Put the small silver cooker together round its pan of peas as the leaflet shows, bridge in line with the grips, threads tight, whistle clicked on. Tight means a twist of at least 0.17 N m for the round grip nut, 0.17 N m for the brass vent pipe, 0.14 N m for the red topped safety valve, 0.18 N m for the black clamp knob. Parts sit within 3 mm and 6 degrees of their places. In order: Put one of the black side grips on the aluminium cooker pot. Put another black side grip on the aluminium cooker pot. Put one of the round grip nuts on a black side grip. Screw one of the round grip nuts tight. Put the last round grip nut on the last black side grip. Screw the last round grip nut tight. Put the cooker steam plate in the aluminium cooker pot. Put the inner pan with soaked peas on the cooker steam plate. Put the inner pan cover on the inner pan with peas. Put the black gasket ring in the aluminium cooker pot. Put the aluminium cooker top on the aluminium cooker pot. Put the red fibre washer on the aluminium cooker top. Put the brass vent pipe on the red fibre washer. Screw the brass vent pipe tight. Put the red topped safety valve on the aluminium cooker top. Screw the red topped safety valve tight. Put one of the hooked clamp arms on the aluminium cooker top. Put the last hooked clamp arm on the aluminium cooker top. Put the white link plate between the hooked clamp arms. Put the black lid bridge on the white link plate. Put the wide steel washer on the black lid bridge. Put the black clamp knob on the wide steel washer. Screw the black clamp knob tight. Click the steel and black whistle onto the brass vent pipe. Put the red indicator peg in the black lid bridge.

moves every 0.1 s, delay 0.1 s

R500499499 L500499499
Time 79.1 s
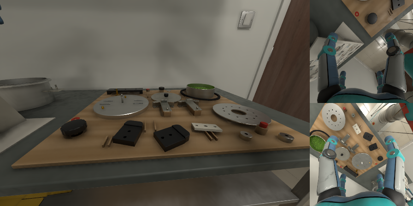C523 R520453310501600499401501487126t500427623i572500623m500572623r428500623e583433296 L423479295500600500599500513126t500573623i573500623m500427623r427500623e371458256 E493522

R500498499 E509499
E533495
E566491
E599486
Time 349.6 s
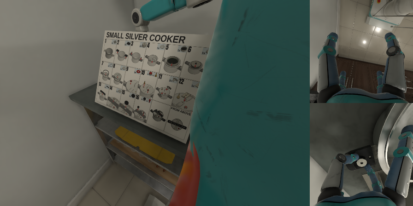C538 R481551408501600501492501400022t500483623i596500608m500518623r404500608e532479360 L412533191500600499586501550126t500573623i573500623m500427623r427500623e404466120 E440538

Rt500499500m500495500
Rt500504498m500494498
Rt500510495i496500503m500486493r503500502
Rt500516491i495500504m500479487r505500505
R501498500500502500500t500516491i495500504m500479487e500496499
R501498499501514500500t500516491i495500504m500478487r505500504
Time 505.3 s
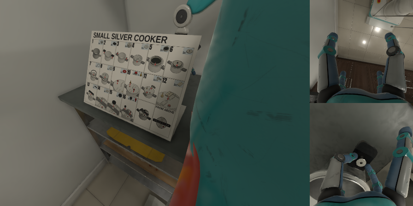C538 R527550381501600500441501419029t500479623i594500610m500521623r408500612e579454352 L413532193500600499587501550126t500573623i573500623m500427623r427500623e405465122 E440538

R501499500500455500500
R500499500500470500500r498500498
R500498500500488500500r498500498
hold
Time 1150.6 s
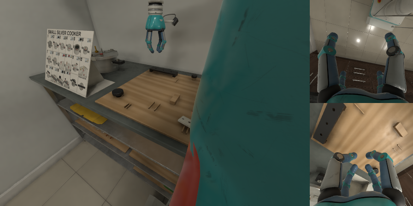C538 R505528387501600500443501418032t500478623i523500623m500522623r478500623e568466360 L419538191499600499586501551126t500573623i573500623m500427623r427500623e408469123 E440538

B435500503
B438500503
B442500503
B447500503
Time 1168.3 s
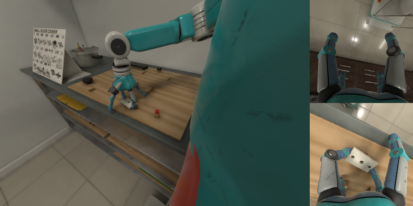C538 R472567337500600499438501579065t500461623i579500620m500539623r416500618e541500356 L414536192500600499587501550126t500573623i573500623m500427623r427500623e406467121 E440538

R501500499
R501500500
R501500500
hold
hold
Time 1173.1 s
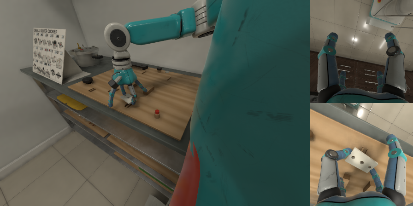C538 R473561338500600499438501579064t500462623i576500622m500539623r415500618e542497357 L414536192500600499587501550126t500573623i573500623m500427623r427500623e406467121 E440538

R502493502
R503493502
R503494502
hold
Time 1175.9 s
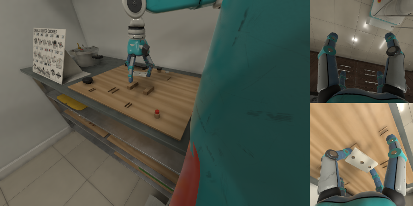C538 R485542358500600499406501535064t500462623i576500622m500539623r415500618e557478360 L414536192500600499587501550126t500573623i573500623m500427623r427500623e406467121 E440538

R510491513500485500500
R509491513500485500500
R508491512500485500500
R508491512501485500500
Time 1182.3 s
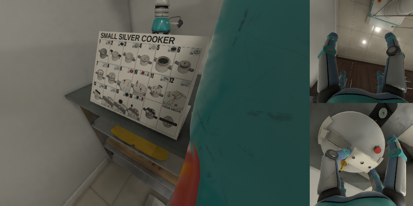C539 R506527391501600500445501416064t500462623i576500622m500539623r415500618e570462356 L412536192500600499587501550126t500573623i573500623m500427623r427500623e404466121 E440538

hold
hold
hold
hold
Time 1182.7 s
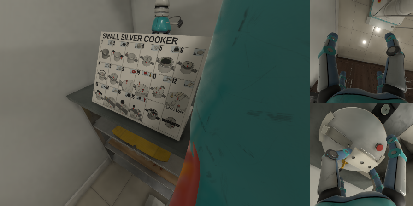C538 R504530389501600501446501416064t500462623i576500622m500539623r415500618e567464356 L413538189499600499586501551126t500573623i573500623m500427623r427500623e406469119 E440538

hold
hold
hold
hold
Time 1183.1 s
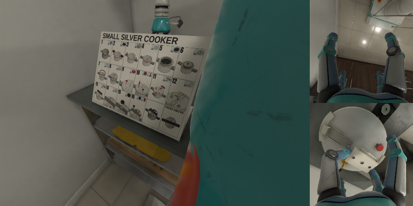C538 R504530389501600501446501416064t500462623i576500622m500539623r415500618e567464356 L413538189500600499586501551126t500573623i573500623m500427623r427500623e406469119 E440538

hold
R501499502
R502500503
R502500504500500501500
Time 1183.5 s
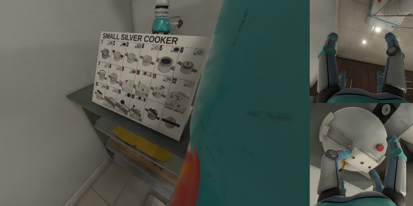C538 R504530390501600501446501416064t500462623i576500622m500539623r415500618e567465356 L413538189500600499586501551126t500573623i573500623m500427623r427500623e406469119 E440538

R501500504
R501500505499500501500
R501501506499500501500
R501501507
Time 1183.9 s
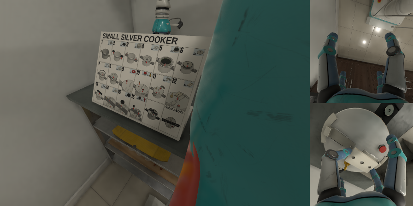C539 R507528393499600500445499417064t500462623i576500622m500539623r415500618e569463356 L412536192500600499587501550126t500573623i573500623m500427623r427500623e404467121 E440538

R500502507500500501500
R500502505500500502500
R501502504
R501502503
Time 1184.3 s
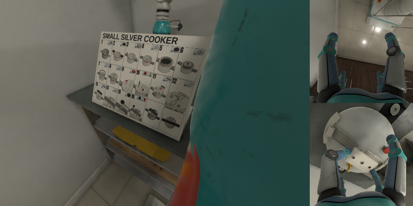C538 R504533395497600499446498416064t500462623i576500622m500539623r415500618e566467356 L413538189500600499586501551126t500573623i573500623m500427623r427500623e406469119 E440538

R500503501499500500500
R500502500
R500502499
hold
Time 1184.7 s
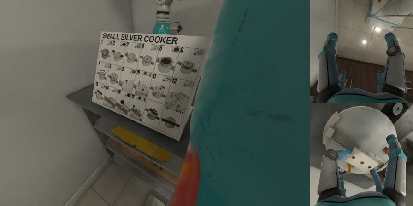C538 R504534395497600498446497416064t500462623i576500622m500539623r415500618e566468356 L413538189500600499586501551126t500573623i573500623m500427623r427500623e406469119 E440538

hold
hold
R501498500
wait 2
R501500500
R501501501
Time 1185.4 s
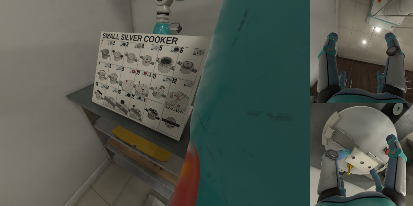C539 R507532396497600498445497417064t500462623i576500622m500539623r415500618e568466357 L412536192500600499587501550126t500573623i573500623m500427623r427500623e404467121 E440538

R501501501
R501500500
hold
R500499499
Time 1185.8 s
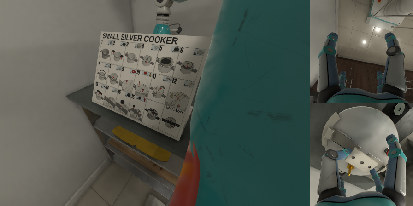C538 R504536395497600498446497416064t500462623i576500622m500539623r415500618e566469357 L413538189500600499586501551126t500573623i573500623m500427623r427500623e406469119 E440538

hold
hold
hold
hold
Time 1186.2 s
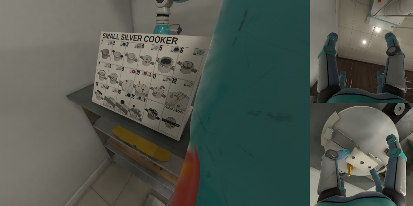C538 R504536395497600498446497416064t500462623i576500622m500539623r415500618e566469357 L413538189500600499586501551126t500573623i573500623m500427623r427500623e406469119 E440538

R500498500
hold
hold
R500499500
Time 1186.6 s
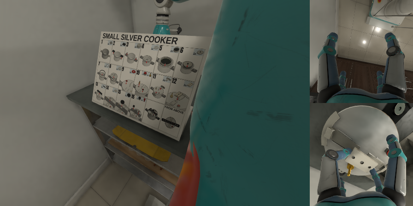C539 R507533397497600498445497417064t500462623i576500622m500539623r415500618e567467357 L412536192500600499587501550126t500573623i573500623m500427623r427500623e404467121 E440538

hold
R501500500
hold
R501500500
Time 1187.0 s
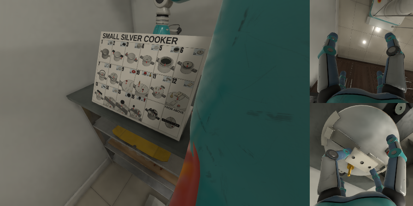C538 R504536396497600498446497416064t500462623i576500622m500539623r415500618e565470357 L413538189500600499586501551126t500573623i573500623m500427623r427500623e406469119 E440538

hold
R500499500
R500499500
R500499500
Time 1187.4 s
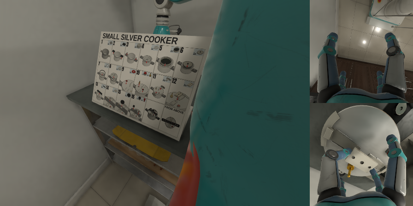C538 R504537396497600498446497416064t500462623i576500622m500539623r415500618e565470357 L413538189500600499586501551126t500573623i573500623m500427623r427500623e406469119 E440538

R500500500
hold
R500500500
hold
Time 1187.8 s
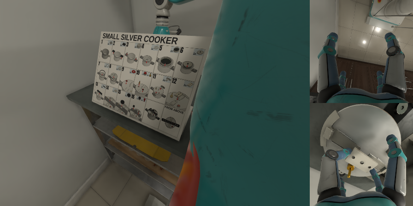C539 R506535397497600498445497417064t500462623i576500622m500539623r415500618e567468357 L412536192500600499587501550126t500573623i573500623m500427623r427500623e404467121 E440538

hold
R501499499
hold
hold
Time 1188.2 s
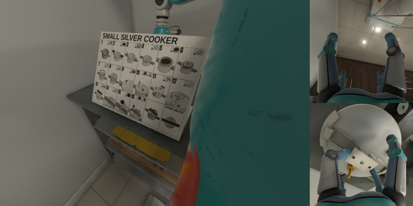C539 R506535397497600498445497417064t500462623i576500622m500539623r415500618e567468357 L412536192500600499587501550126t500573623i573500623m500427623r427500623e404467121 E440538

R500498500
hold
hold
R501500500
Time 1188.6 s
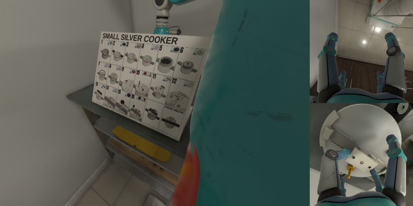C539 R506535397497600498445497417064t500462623i576500622m500539623r415500618e567468357 L412536192500600499587501550126t500573623i573500623m500427623r427500623e404467121 E440538

R501501499
R501501498
R501501498
R501502499
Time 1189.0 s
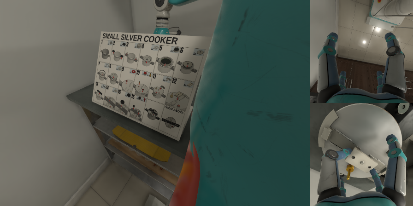C538 R504539395497600498446497416064t500462623i576500622m500539623r415500618e565471357 L413538189500600499586501551126t500573623i573500623m500427623r427500623e406469119 E440538

R500502500
R500502500
R500501499
R501501499
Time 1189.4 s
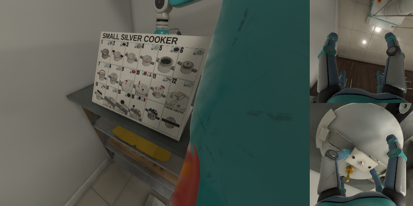C539 R506538396497600498445497417064t500462623i576500622m500539623r415500618e567469357 L412536192500600499587501550126t500573623i573500623m500427623r427500623e404467121 E440538

R501502500
R500503500
R500502500
R500501500
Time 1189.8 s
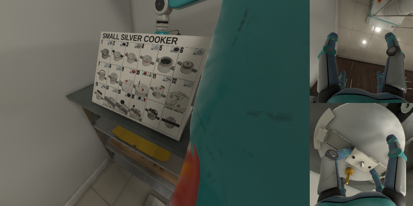C539 R506539396497600498445497416064t500462623i576500622m500539623r415500618e567470357 L412536192500600499587501550126t500573623i573500623m500427623r427500623e404467121 E440538

hold
hold
hold
hold
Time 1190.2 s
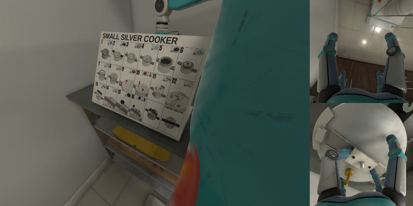C539 R506540396497600499445497417064t500462623i576500622m500539623r415500618e567470357 L412536192500600499587501550126t500573623i573500623m500427623r427500623e404467121 E440538

hold
hold
hold
hold
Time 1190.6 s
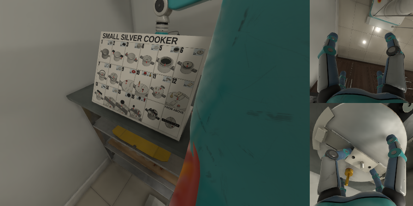C539 R506540396497600498445497417064t500462623i576500622m500539623r415500618e567470357 L412536192500600499587501550126t500573623i573500623m500427623r427500623e404467121 E440538

hold
R501499499
hold
R501499500
